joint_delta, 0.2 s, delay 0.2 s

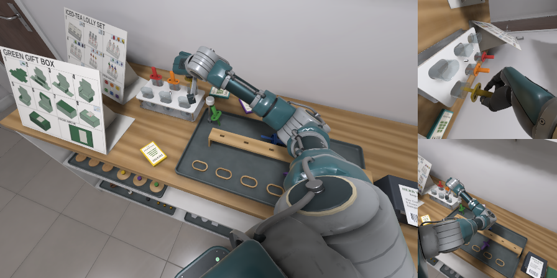R joints 38 49 -30 97 26 -59 -20, 669 -339 1040, 44 -57 -69, 82 58 4, 5, tips 16 32 124, 16 60 126, 7 45 63, -10 43 57, -22 41 52. Torso joints 768. Base. Head -34 54. Camera 114 -46 1479, 48 -33 -82, -57 -82 0

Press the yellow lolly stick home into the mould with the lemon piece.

R497503494495502514485495t500507498i501492498m500500500r500499500l500500500 B500500500
